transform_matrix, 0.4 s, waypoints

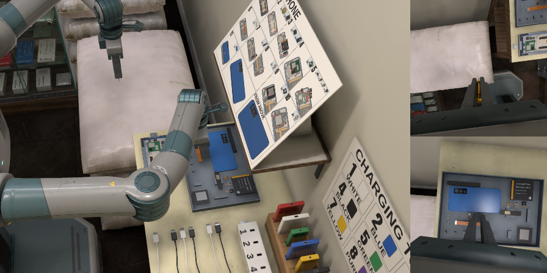R 715 -12 30, 20 -1 -98, -9 -100 -1, 11. L 470 292 141, 0 0 -100, 0 -100 0, 10. Base. Camera 474 -846 1219, 17 59 -79, 98 -21 5
right matrix: 0.977 -0.087 0.196 0.715 -0.086 -0.996 -0.010 -0.012 0.196 -0.007 -0.981 0.030; gripper: 0.011
left matrix: 1.000 0.002 0.001 0.470 0.002 -1.000 -0.001 0.292 0.001 0.001 -1.000 0.141; gripper: 0.010
base: 0.000 0.000 0.000

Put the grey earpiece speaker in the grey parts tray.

right matrix: 0.978 -0.016 0.208 0.716 -0.016 -1.000 0.000 -0.013 0.208 -0.003 -0.978 0.018; gripper: 0.009
left matrix: 1.000 0.010 -0.002 0.470 0.010 -1.000 -0.006 0.292 -0.002 0.006 -1.000 0.141; gripper: 0.000
